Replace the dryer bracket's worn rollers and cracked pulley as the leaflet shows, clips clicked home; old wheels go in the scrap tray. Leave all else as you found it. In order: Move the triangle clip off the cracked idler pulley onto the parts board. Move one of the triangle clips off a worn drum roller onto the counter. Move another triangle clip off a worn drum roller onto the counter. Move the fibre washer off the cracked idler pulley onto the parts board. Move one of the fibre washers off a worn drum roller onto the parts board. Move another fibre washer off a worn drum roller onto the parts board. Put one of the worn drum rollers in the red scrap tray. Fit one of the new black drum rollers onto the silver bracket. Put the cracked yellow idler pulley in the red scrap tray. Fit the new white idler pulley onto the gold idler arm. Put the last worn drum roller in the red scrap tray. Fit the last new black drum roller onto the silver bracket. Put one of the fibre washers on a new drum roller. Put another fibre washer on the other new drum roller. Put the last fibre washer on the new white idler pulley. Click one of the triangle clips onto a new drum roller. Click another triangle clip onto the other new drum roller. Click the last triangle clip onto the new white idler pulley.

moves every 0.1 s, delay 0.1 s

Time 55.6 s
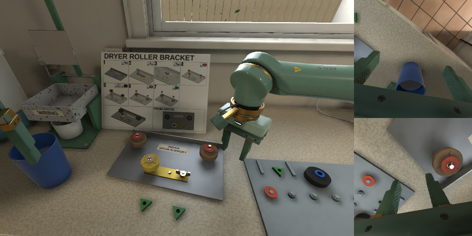C536 R535584329500600498429502570043e605530305 L424553293500600501405500469110e375512241 E482536

R475497518
R477504517
R480511515
R488517511
R495520505
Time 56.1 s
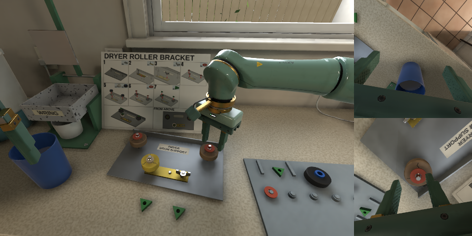C536 R523586338500600498429501570043e593530314 L424553293500600501405500469110e376512241 E482536

R499516502
R500510501
R501505500
hold
hold
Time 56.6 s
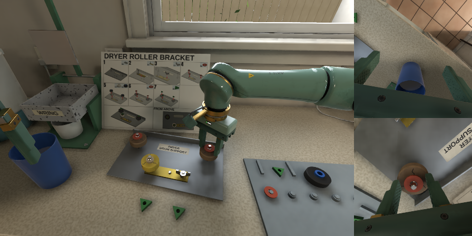C536 R523593339500600499429501570043e591533315 L424553293500600501405500469110e375512241 E482536

hold
R500499501500500500460
R501499502500500500460
R501499501500500500460
R501500500500500500490
R501500500501500500490
R501500500501500500490
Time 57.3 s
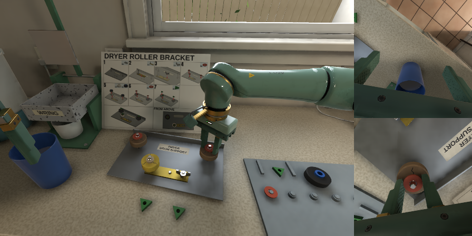C536 R523593339500600498429501570031e591533315 L424553293500600501405500469110e375512241 E482536

hold
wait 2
R500499500
R500498500
R501496500
R501494500
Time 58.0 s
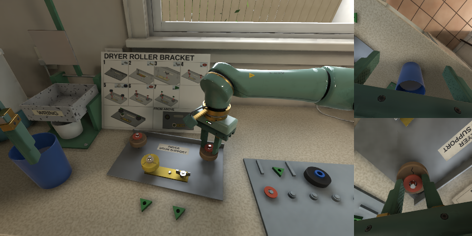C536 R523593339500600499429501570031e591533315 L424553293500600501405500469110e375512241 E482536

R501493500
R500492500
R500492500
R499492500
R499493500
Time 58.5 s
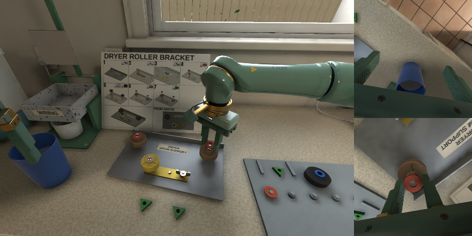C536 R523589340500600499429500570031e592531314 L424553293500600501405500469110e375512241 E482536

R499494500
hold
R500498500
hold
hold
hold
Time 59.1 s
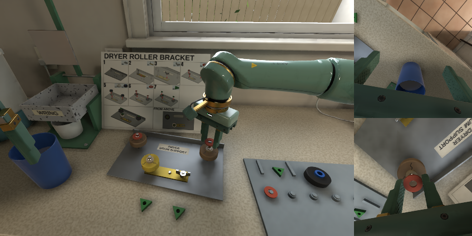C536 R523587340500600499429500570031e591530315 L424553293500600501405500469110e375512241 E482536

R503499497
R507498494
R513498490
R519498487
R525498483499500500500
R529498481
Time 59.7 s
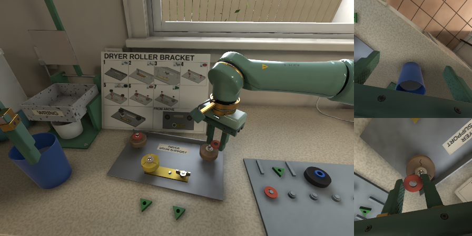C536 R528586336500600500429500570031e596530312 L424553293500600501405500469110e375512241 E482536

R531499480
R531500480
R530503481
R530505482
R531506482
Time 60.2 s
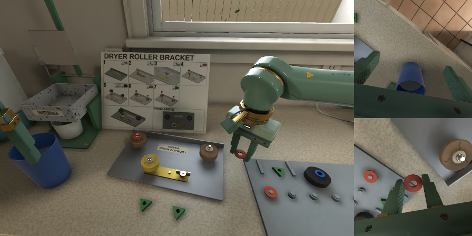C536 R543587326499600499429500570031e611533300 L424553293500600501405501469110e375512241 E482536

R531507482
R530506481
R530505481
R530505480
R530506479
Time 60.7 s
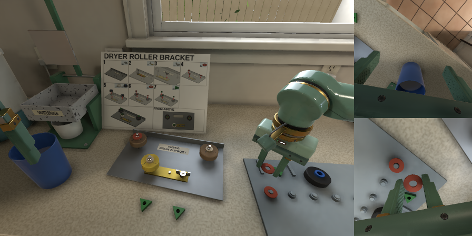C536 R559590317499600499429500570031e624538284 L424553293500600501405501469110e375512241 E482536

R529508479
R526511482
R517516489
R508519496
R502516500
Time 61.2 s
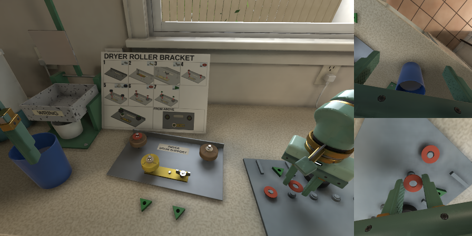C536 R572595308499600499429500570031e631544266 L424553293500600501405500469110e375512241 E482536

R501510500e500505498
hold
hold
hold
hold
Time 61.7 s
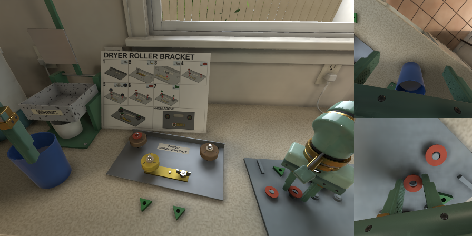C536 R573599307500600499429501570031e632545264 L424552293500600501405500469110e376511241 E482536

R500501499
R500502499
R500502499
R500502500
R500503500
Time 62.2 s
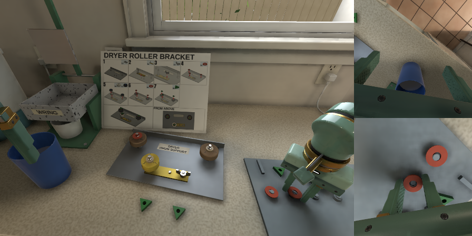C536 R573600307500600499429501570031e632545264 L424552293500600501405500469110e376512241 E482536

R500503500
R500502500
hold
hold
hold
R500500500500500500515
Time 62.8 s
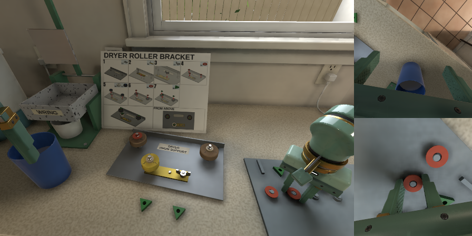C536 R573601307500600499429501570031e632545264 L424552293500600501405500469110e376512241 E482536

R500500500500500500512
hold
R500499500
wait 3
R500496500
R500490500
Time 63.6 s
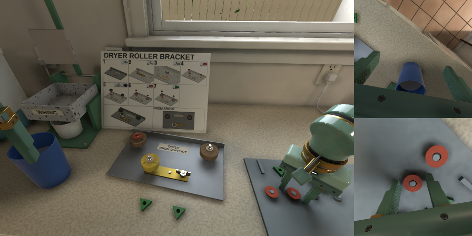C536 R573601307500600498429501570043e632545264 L424552293500600501405500469110e376512241 E482536

R499480500
R496472501
R486469504
R475472508
R464481512500500500500e483481544
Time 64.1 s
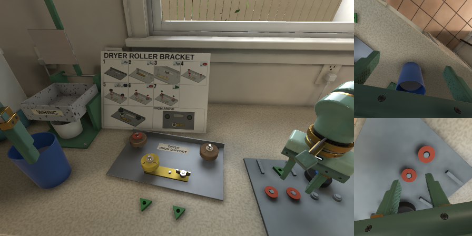C536 R569589309500600499429501570043e631543268 L424552293500600501405500469110e375512241 E482536

R458489516
R457494516e473479547
R456494517
R457492519
R457492520
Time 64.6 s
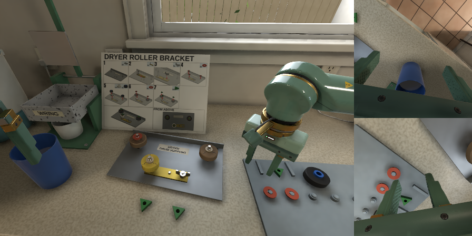C536 R548585318500600499429501570043e618534292 L424553293500600501405500469110e375512241 E482536

R457494520
R457495519e462488530
R457497518
R457498519
R455499519
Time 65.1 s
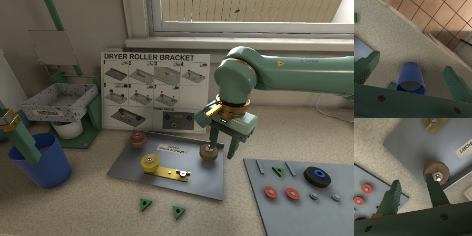C536 R525582328500600498429501570043e598528310 L424553293500600501405500469110e375512241 E482536

R454499519
R454500518
R454500517
R456499518
R457499520
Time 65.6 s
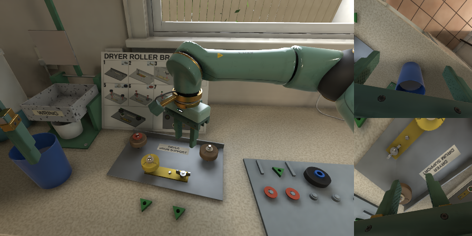C536 R501581338500600498429501570043e575526320 L424553293500600501405500469110e375512241 E482536

R457500519
R456500518
R457501518
R457502518
R457505519
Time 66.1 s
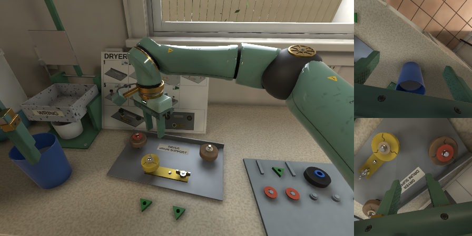C536 R479581347500600498429502570043e550526322 L424553293500600501405500469110e375512241 E482536

R460509519
R472519514
R487526507
R497524503
R500516502
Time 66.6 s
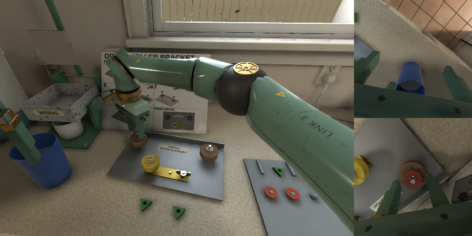C536 R464590354500600498429501570043e528532318 L424553293500600501405500469110e376512241 E482536

R501507501
hold
hold
hold
R501499499500500500460
